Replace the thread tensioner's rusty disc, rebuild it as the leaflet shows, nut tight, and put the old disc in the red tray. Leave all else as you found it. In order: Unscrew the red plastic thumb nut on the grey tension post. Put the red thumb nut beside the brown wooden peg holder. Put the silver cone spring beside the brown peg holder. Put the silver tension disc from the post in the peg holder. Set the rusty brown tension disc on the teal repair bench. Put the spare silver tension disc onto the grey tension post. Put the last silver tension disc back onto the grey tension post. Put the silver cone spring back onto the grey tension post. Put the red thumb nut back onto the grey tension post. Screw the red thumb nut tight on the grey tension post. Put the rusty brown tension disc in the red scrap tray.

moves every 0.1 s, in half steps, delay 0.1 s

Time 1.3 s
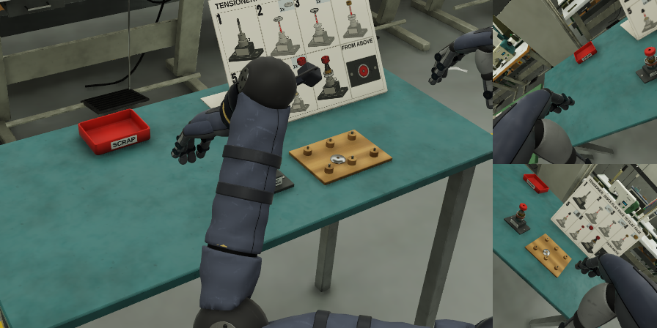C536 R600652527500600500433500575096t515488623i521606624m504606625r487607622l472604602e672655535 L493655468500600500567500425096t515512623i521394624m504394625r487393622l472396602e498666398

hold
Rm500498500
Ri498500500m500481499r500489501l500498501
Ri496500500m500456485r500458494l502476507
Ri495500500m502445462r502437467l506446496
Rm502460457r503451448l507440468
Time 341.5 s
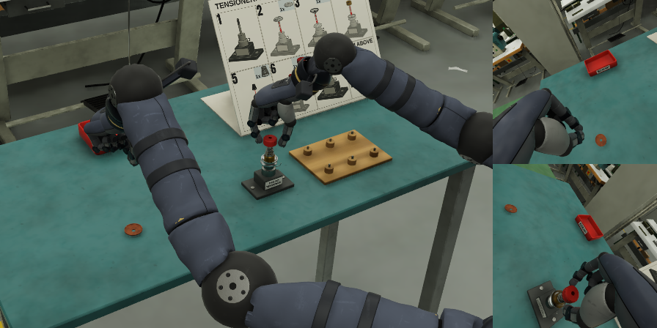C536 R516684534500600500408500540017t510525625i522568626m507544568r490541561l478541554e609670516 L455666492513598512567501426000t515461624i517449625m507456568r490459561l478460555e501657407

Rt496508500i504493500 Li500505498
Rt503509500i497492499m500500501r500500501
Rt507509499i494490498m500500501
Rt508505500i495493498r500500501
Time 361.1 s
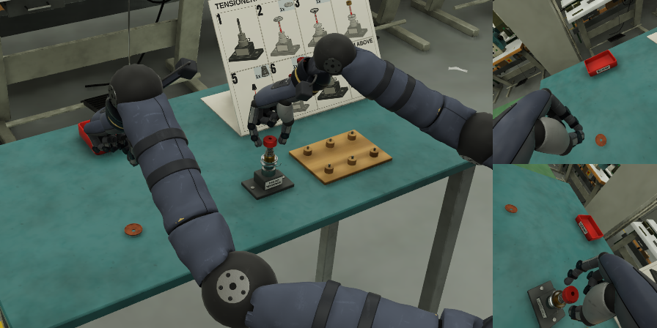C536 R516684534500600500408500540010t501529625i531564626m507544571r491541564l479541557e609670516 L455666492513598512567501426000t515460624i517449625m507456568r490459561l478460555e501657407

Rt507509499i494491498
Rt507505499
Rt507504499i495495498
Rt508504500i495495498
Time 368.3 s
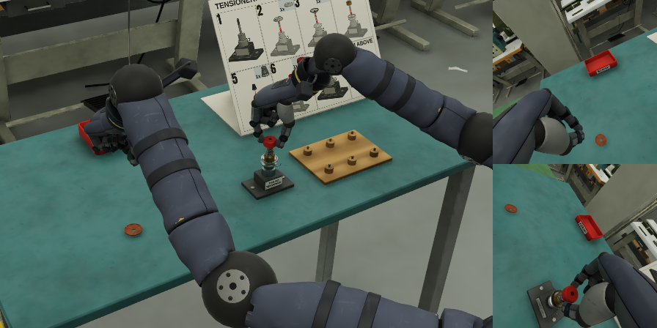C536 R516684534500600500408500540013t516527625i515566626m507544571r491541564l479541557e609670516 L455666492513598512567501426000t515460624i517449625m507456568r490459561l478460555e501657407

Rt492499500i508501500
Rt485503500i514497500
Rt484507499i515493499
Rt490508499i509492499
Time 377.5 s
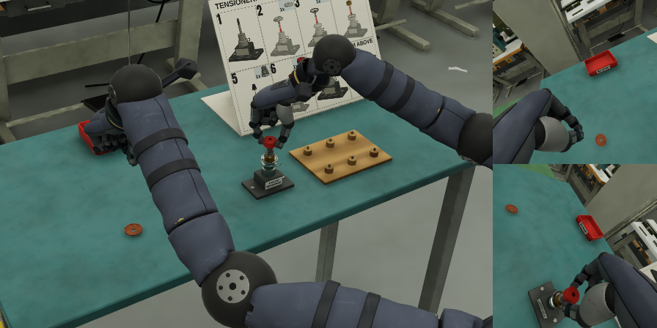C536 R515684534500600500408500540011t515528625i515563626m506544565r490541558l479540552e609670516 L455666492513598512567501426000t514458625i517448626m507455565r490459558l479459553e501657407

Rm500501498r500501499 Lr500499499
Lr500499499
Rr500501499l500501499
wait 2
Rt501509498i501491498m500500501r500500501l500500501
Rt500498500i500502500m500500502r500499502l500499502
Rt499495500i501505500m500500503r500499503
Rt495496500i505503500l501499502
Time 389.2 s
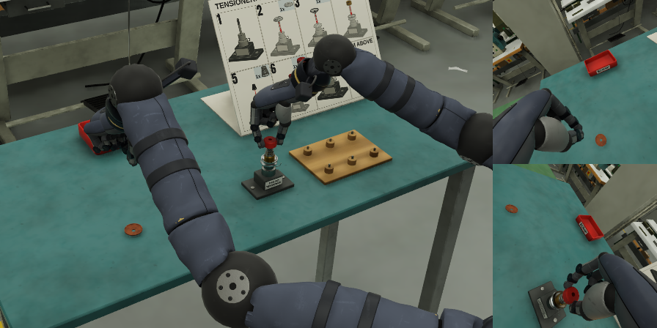C536 R515684534500600500408500540005t504532625i527559626m506545570r490541563l479541556e609670516 L455666492513598512567501426000t514458625i517448626m507455565r490457557l478458552e501657407

Rt512510497i493490496
Rt512511497i494489496
Rt511512496i495488496
Rt509514496
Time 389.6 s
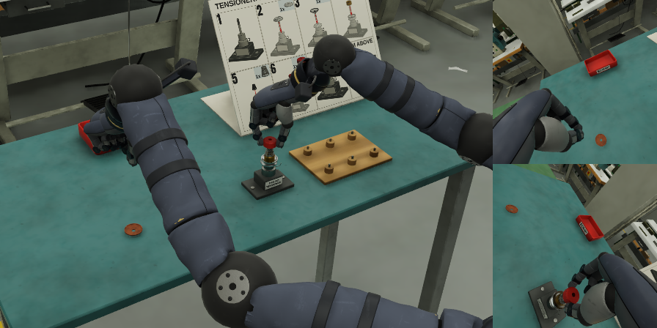C536 R515684534500600500408500540011t512528625i518563626m506545570r490541563l479541556e609670516 L455666492513598512567501426000t514458625i517448626m507455565r490457557l478458552e501657407

Rt503500499i498500499
Rt501497500i499503500
Rt500495500i499504500
Rt497497500i502503500
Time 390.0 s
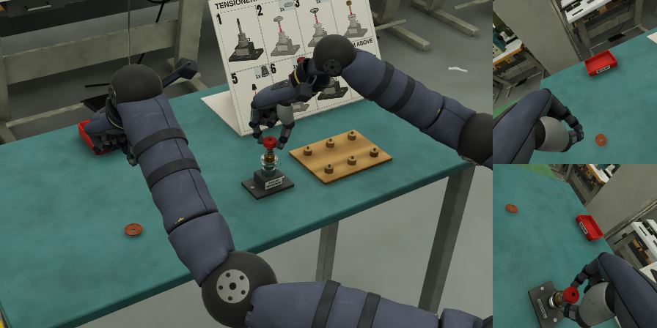C536 R515684534500600500408500540015t516526625i515566626m506545570r490541563l479541556e609670516 L455666492513598512567501426000t514458625i517448626m507455565r490457557l478458552e501657407

Rt491499500i509500500
R500500500t485504500i514496500
Rt485508500i514493500
Rt492509499i508492499
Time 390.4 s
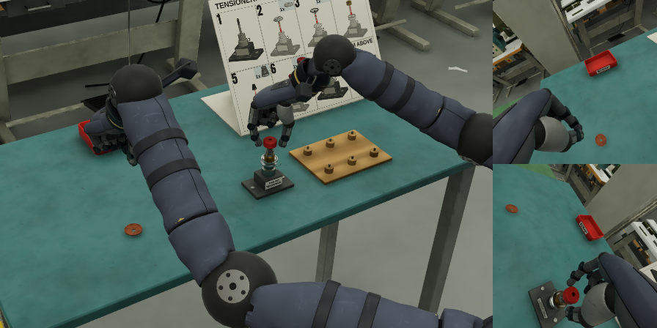C536 R515684534500600500408500540015t504526625i527565626m506545570r490541563l479541556e609670516 L455666492513598512567501426000t514458625i517448626m507455565r490457557l478458552e501657407

Rt501510499i499491498
Rt509512499i494488497
Rt510511499i493488497
Rt511507500i494491498
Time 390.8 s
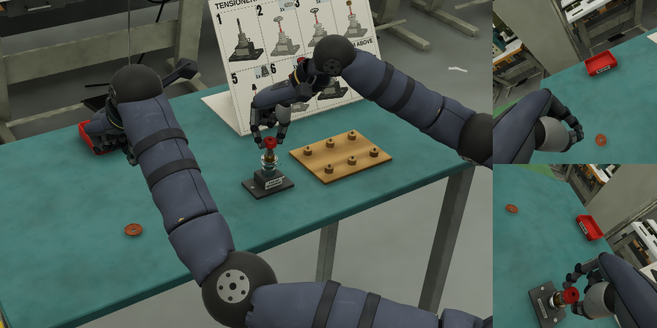C536 R515684534500600500408500540002t501534625i529557625m506545570r490541563l479541556e609670516 L455666492513598512567501426000t514458625i517448626m507455565r490457557l478458552e501657407

Rt511507499i494492497
Rt512507498i494492496
Rt512508498i494491496
Rt512509497i493491496
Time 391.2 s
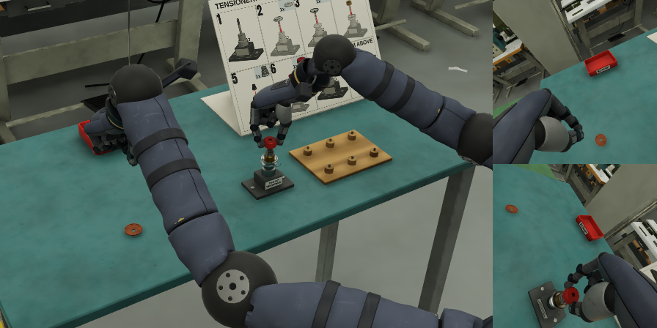C536 R515684534500600500408500540006t505531625i526560626m506545570r490541563l479541556e609670516 L455666492513598512567501426000t514458625i517448626m507455565r490457557l478458552e501657407

Rt512511497i494490496
Rt511512496i494489495
Rt510513496i497488496
hold
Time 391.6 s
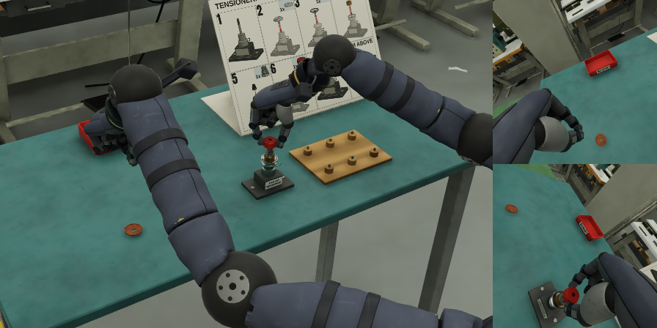C536 R515684534500600500408500540011t513528625i517563626m506545570r490541563l479541556e609670516 L455666492513598512567501426000t514458625i517448626m507455565r490457557l478458552e501657407

Rt502498500i499502500
Rt501495500i499504500
Rt499495500
Rt493498500i505502500
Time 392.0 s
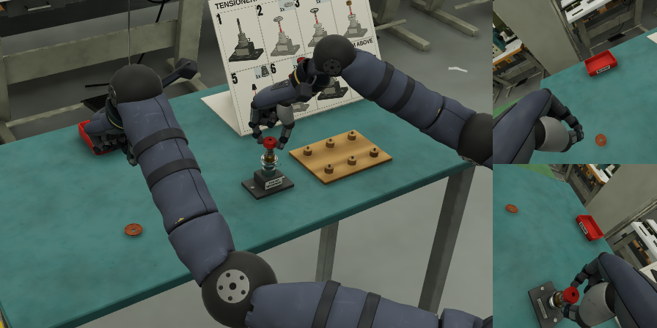C536 R515684534500600500408500540016t516525625i515566626m506545570r490541563l479541556e609670516 L455666492513598512567501426000t514458625i517448626m507455565r490457557l478458552e501657407

Rt487502500i512498500
Rt484507500i515494500
Rt489509500i511492500
Rt498510499i503491499
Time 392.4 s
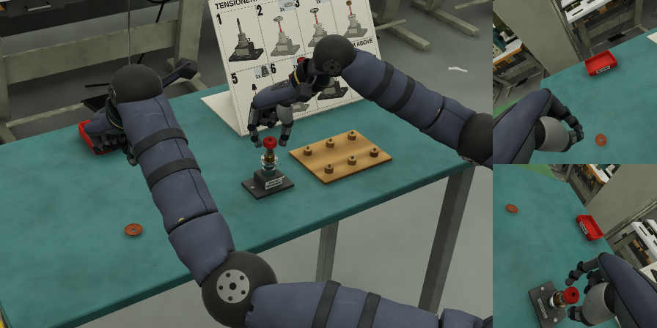C536 R515684534500600500408500540012t501527625i529564626m506545570r490541563l479541556e609670516 L455666492513598512567501426000t514458625i517448626m507455565r490457557l478458552e501657407

Rt506512499i495489498
Rt510512498i492487496
Rt511507500i494491497
hold
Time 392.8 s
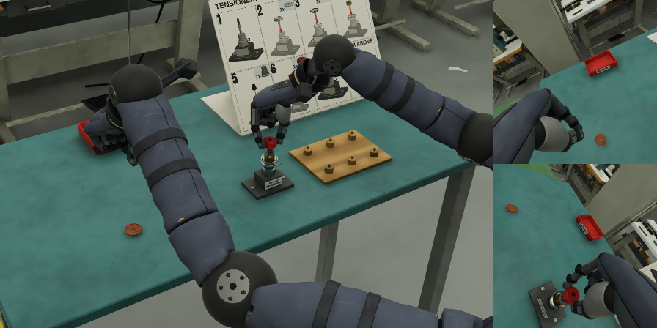C536 R515684534500600500408500540002t501534625i528557626m506545570r490541563l479541556e609670516 L455666492513598512567501426000t514458625i517448626m507455565r490457557l478458552e501657407

Rt512507499i495492497
Rt512508498i494492496
Rt513509497i493491496
Rt513510497i493490496
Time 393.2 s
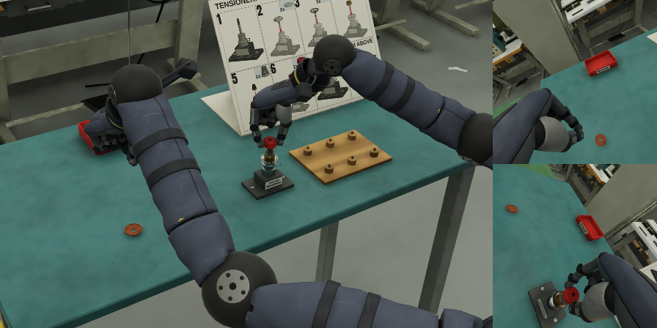C536 R515684534500600500408500540007t505531625i525560626m506545570r490541563l479541556e609670516 L455666492513598512567501426000t514458625i517448626m507455565r490457557l478458552e501657407

Rt513511497i494489496
Rt512512496i495488496
hold
Rt505499500i497501500
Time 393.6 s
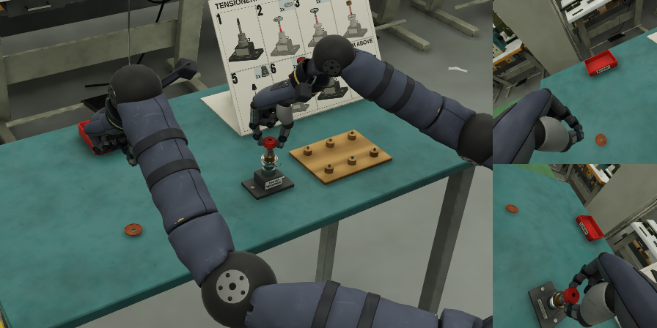C536 R515684534500600500408500539011t512528625i517563626m506545570r490541563l479541556e609670516 L455666492513598512567501426000t514458625i517448626m507455565r490457557l478458552e501657407

Rt504497500i499504500
Rt504496500i499505500
Rt498497500i503503500
Rt489500500i509500500
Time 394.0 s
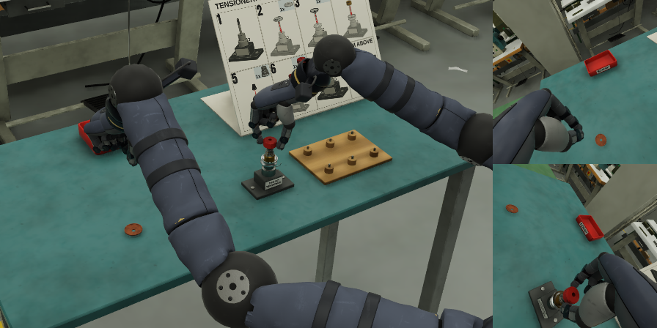C536 R515684534500600500408500540017t516524625i515567626m506545570r490541563l479541556e609670516 L455666492513598512567501426000t514458625i517448626m507455565r490457557l478458552e501657407

Rt484505500i514495500
Rt485508500i513492500
Rt494509500i507492499
Rt503511499i498490498
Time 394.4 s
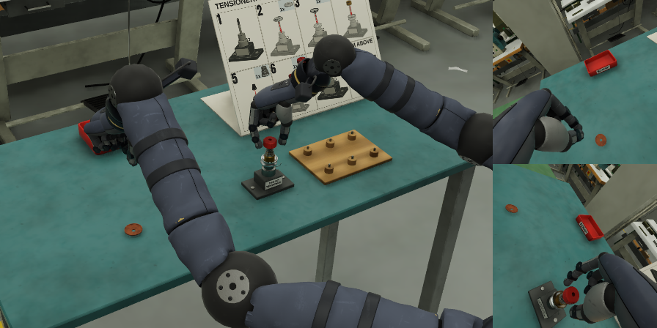C536 R515684534500600500408500540010t499529625i531562627m506545570r490541563l479541556e609670516 L455666492513598512567501426000t514458625i517448626m507455565r490457557l478458552e501657407

Rt510513499i493488497
Rt511508499
Rt511507499
Rt511507499i494491496
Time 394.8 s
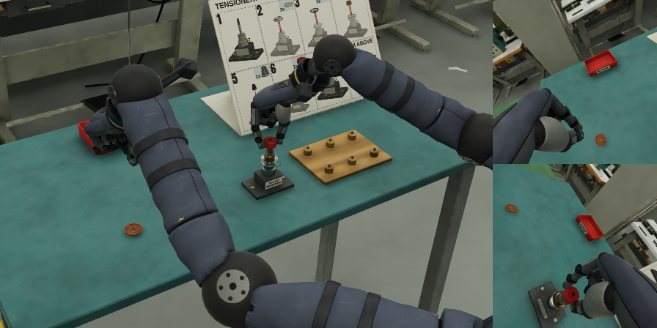C536 R515684534500600500408500540002t502534625i529557626m506545570r490541563l479541556e609670516 L455666492513598512567501426000t514458625i517448626m507455565r490457557l478458552e501657407

Rt512507499
Rt513508498i493492496
Rt514508498i493491496
Rt515509497i493491496
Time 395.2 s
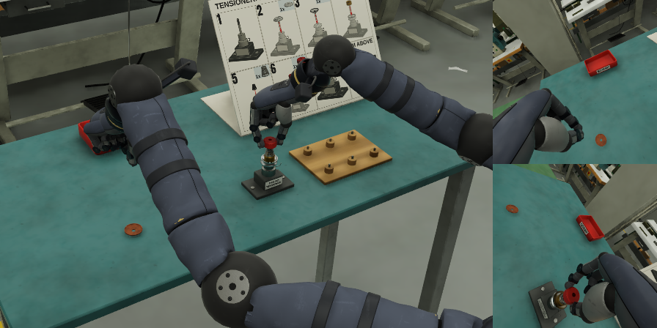C536 R515684534500600500408500539006t503532624i524560626m506545570r490541563l479541556e609671516 L455666492513598512567501426000t514458625i517448626m507455565r490457557l478458552e501657407

Rt515511497i494490496
Rt515512497
Rt511499500i497502500
Rt510497500i498504500
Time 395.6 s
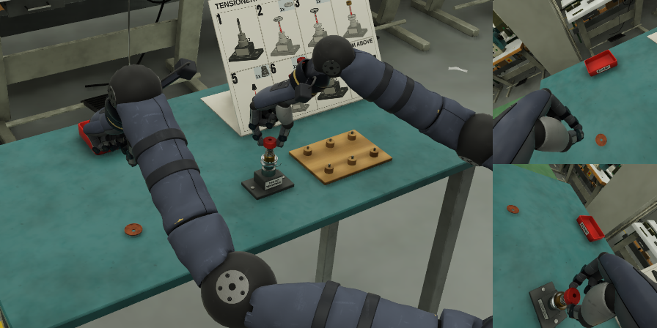C536 R515685533500600500408500539011t507528624i517562626m506545570r490541563l479541556e609671516 L455666492513598512567501426000t514458625i517448626m507455565r490457557l478458552e501657407

Rt508495500i498505500
Rt500497500i500503500
Rt492499500i506501500
Rt486503500i513497500
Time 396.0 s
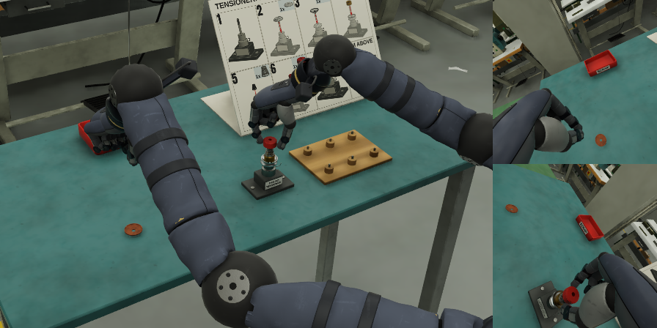C536 R515684534500600500408500540018t515524624i516567626m506545570r490541563l479541556e609670516 L455666492513598512567501426000t514458625i517448626m507455565r490457557l478458552e501657407

Rt485507500i515493500
Rt490508500i509492499
Rt499510500i501491499
Rt507512499i494489497
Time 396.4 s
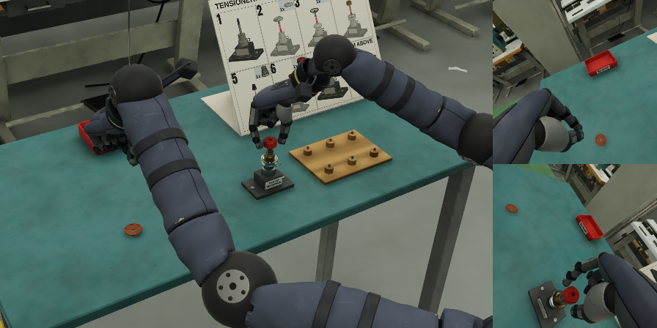C536 R515684534500600500408500540007t499530625i531560626m506545570r490541563l479541556e609670516 L455666492513598512567501426000t514458625i517448626m507455565r490457557l478458552e501657407

Rt510512499i493488497
Rt511507500i495491498
Ri495492497
Rt511506499i494492496
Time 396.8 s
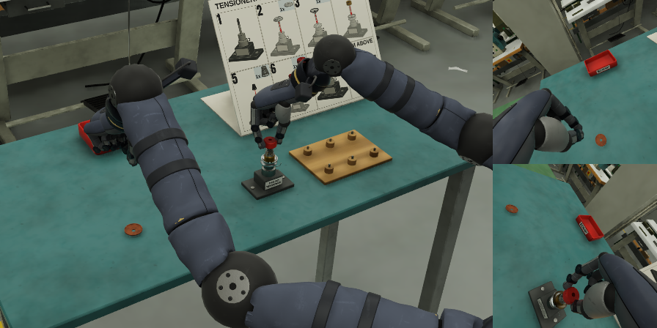C536 R515684534500600500408500540001t502535625i528557626m506545570r490541563l479541556e609670516 L455666492513598512567501426000t514458625i517448626m507455565r490457557l478458552e501657407

Rt512506498i493492496
Rt514507498i493491496
Rt516507498i494491496
Rt517508498i495491496
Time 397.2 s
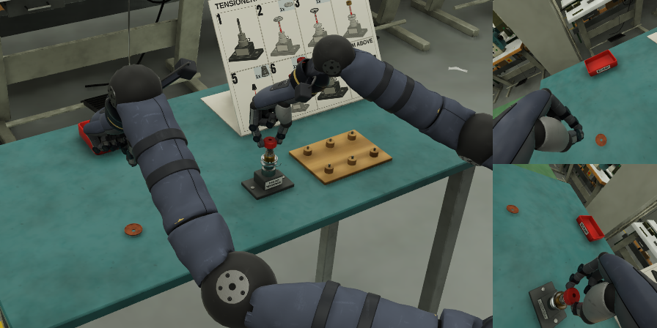C536 R515684533500600500408500539004t501533623i522560626m506545570r490541563l479541556e609670516 L455666492513598512567501426000t514458625i517448626m507455565r490457557l478458552e501657407

Rt517509498i495490497
hold
Rt513508498i498491497
Rt512501500i499498499
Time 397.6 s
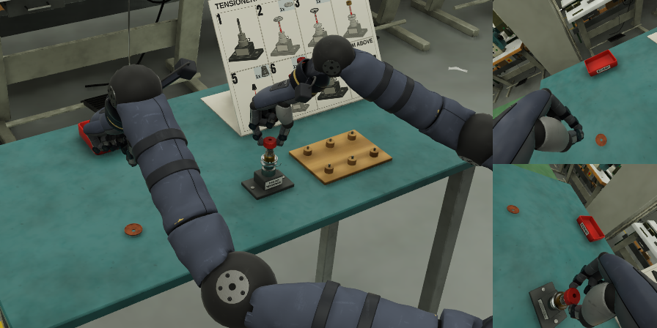C536 R515684534500600500408500539010t506530624i516563626m506545570r490541563l479541556e609671516 L455666492513598512567501426000t514458625i517448626m507455565r490457557l478458552e501657407

Rt511494501i499505500
hold
Rt504496500
Rt500498500
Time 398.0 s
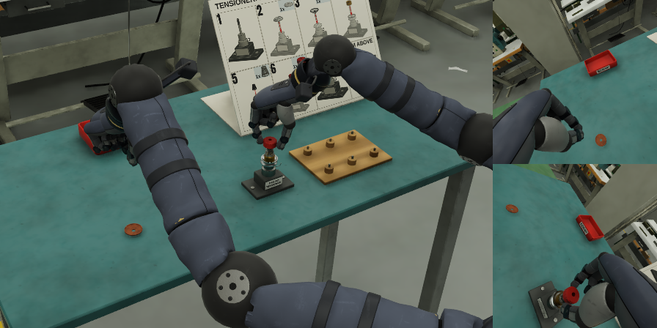C536 R515684534500600500408500539017t517524625i515567626m506545570r490541563l479541556e609670516 L455666492513598512567501426000t514458625i517448626m507455565r490457557l478458552e501657407

Rt498499500
R500500500t500501500
Rt500501500i500501500m500499501
Rt499501500i500502499m500500502r500500502l500499503
Rm500500502l500498503
Rt499498500i500503500m500500502r500500502l500499503
Ri500503500
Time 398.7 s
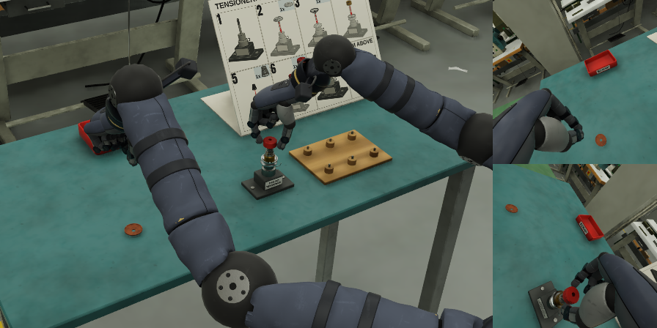C536 R515684534500600500408500540018t515524625i515569625m506545572r490541565l478540558e609670516 L455666492513598512567501426000t514458625i517448626m507455565r490457557l478458552e501657407

Rm500499501
Rm500499501
hold
Rm500500501r500499501
Rm500500501
hold
R502502499
hold
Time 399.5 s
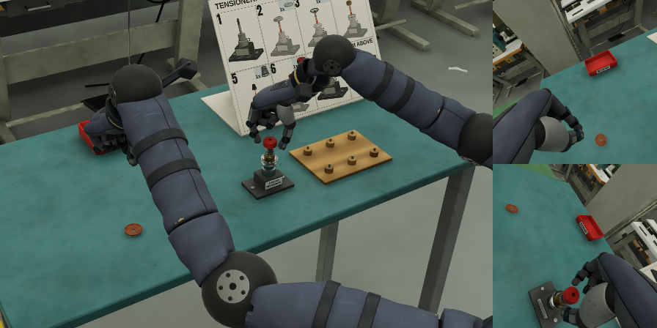C536 R515684534500600500408500540021t515522625i515572625m506544574r490540566l478539560e609670516 L455666492513598512567501426000t514458625i517448626m507455565r490457557l478458552e501657407

R501502502
R501502502
hold
R500502500
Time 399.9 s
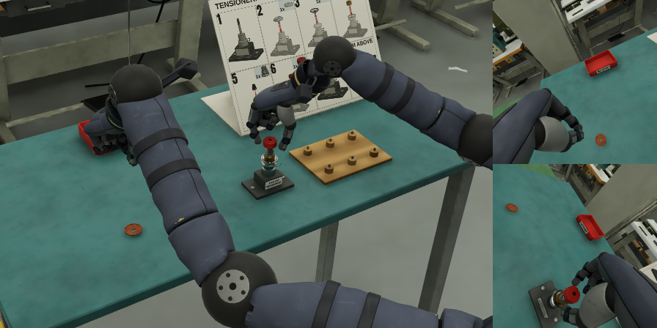C536 R516685534500600500408500540021t515522625i515572625m506544574r490540566l478539560e610671516 L455666492513598512567501426000t514458625i517448626m507455565r490457557l478458552e501657407

hold
hold
R500502500
hold
hold
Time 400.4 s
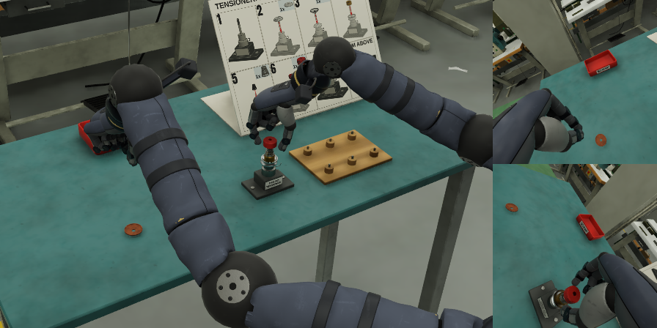C536 R515685534500600500408500540021t515522625i515572625m506544574r490540566l478539560e610671516 L455666492513598512567501426000t514458625i517448626m507455565r490457557l478458552e501657407

R500500500
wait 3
R502496499
hold
R500494500
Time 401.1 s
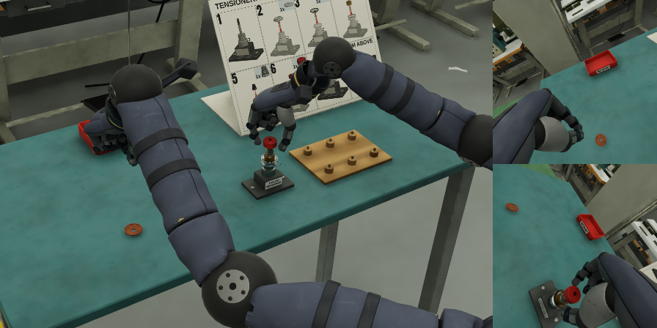C536 R515685534500600500408500540021t515522625i515572625m506544574r490540566l478539560e610671516 L455666492513598512567501426000t514458625i517448626m507455565r490457557l478458552e501657407

hold
R502496499
hold
hold
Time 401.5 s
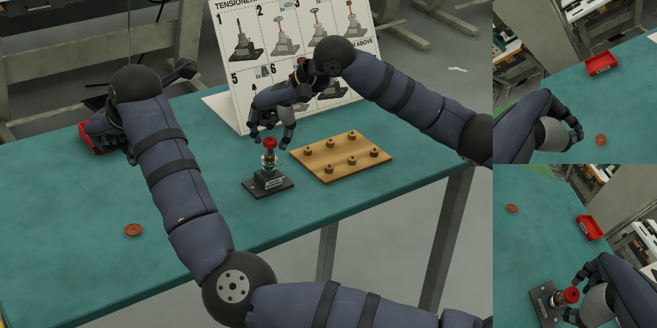C536 R516684534500600500408500540021t515522625i515572625m506544574r490540566l478539560e609671516 L455666492513598512567501426000t514458625i517448626m507455565r490457557l478458552e501657407

hold
Rt500506500i500495500
hold
Rt500505500i500495500
Rt500505500i500495500
Rt500505500i500495500
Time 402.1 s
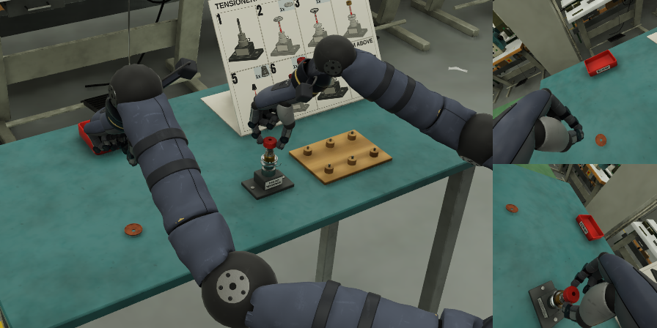C536 R516684534500600500408500540013t515527625i515567626m506544574r490540566l478539560e610671516 L455666492513598512567501426000t514458625i517448626m507455565r490457557l478458552e501657407

Rt500502499i500497499
Rt501507498i501493498m500500498r500501498l501500499
Rt501511496i501488496m500500497r500500497l501500497
Rt501513496i502487496m500500497r500500497
R500498500m500500497r500500497l501500497
Rt501513497m500500497r500500497
Rm500500497r500500497l500500498
Rm500500497r500500497l500500498
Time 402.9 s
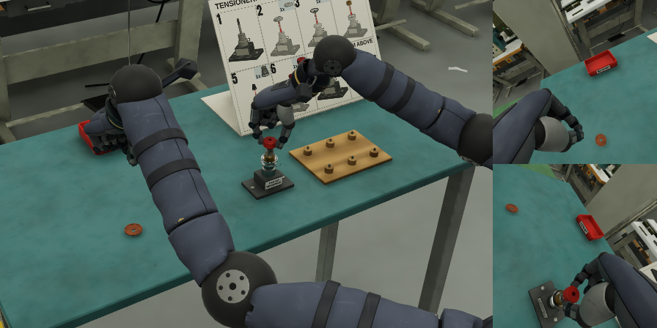C536 R516685534500600500408500540011t515529624i516565625m507544570r491540562l479539556e609671516 L455666492513598512567501426000t514458625i517448626m507455565r490457557l478458552e501657407

hold
Rm500500497r500501497l500501498
hold
Rm500500497r499501498l500501498
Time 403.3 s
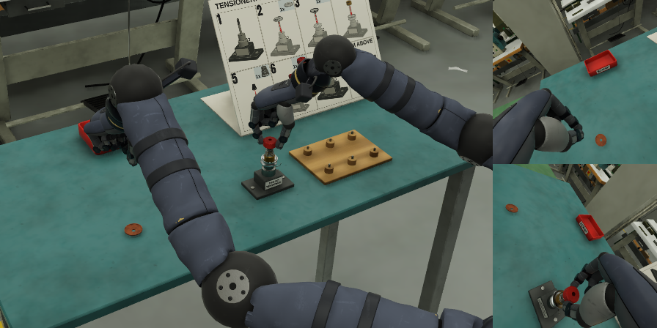C536 R516685534500600500408500540011t515529624i516565625m507544566r491540558l479540553e609671516 L455666492513598512567501426000t514458625i517448626m507455565r490457557l478458552e501657407

hold
hold
Rm500501499r500501499l500501499
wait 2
R500498500500506500500r500502499
R500498500500520500500
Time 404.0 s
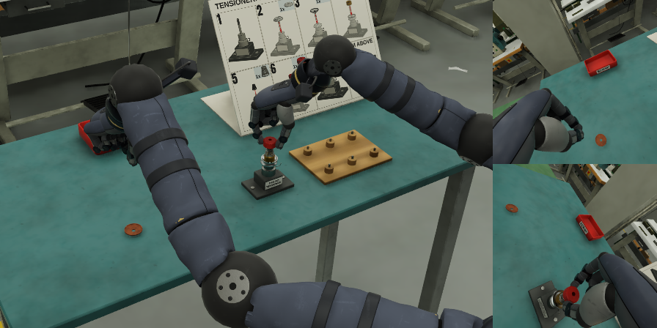C536 R516685534500600500408500540011t515529624i516565625m507545563r490542556l478542551e609671516 L455666492513598512567501426000t514458625i517448626m507455565r490457557l478458552e501657407

R500498500500528500500
R502498499500530500500
R502498499500530500500
R500498500500530500500
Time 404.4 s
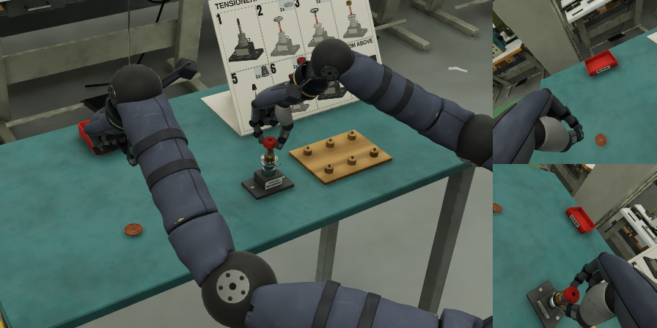C536 R516685534500600500417500556011t513529624i516565625m507545563r490543555l478542551e608671515 L455666492513598512567501426000t514458625i517448626m507455565r490457557l478458552e501657407

R501498502500532500500t505513497
R501498502502532499500
R503498500502530499500t508513497
R503498500500530500500
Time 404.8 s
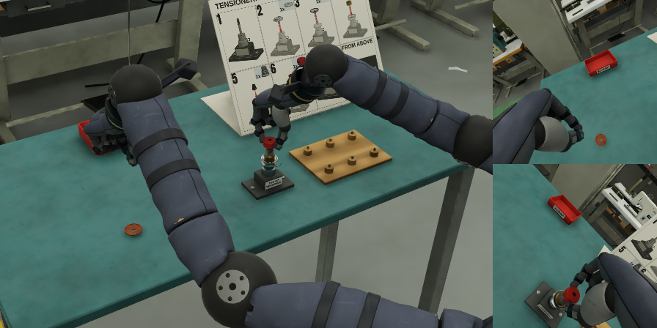C536 R515685533500600500432500573011t510529624i516564625m507545563r490543555l478542551e606670513 L455666492513598512567501426000t514458625i517448626m507455565r490457557l478458552e501657407

R502498499500532500500
R500498497500532500500t510513497
R502500499500488500500
hold
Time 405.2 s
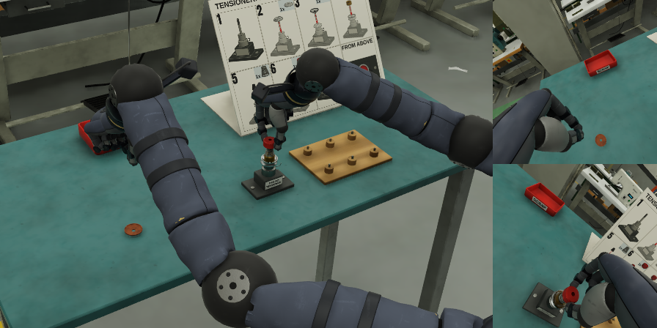C536 R516684534500600500451500587010t510529624i517564625m507545563r490543555l478542551e602668510 L455666492513598512567501426000t514458625i517448626m507455565r490457557l478458552e501657407

Rt510513496i500489497
hold
R499498498
R500500500500500500500t505507499i501494499
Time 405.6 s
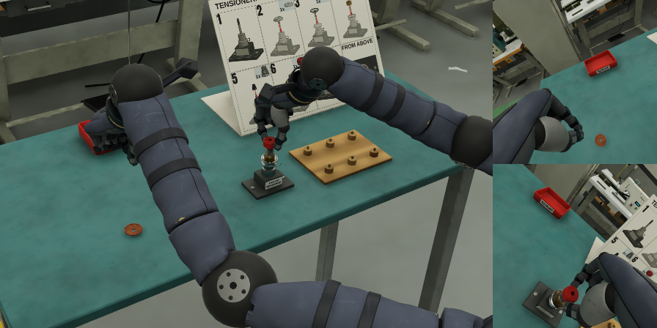C536 R516685534500600500441500581011t512529624i515565625m507545563r490543555l478542551e604669512 L455666492513598512567501426000t514458625i517448626m507455565r490457557l478458552e501657407

Rt500500501i501500500
Rt500499500i500501500
Rt500498500i500503500
Rt501497500i500503500
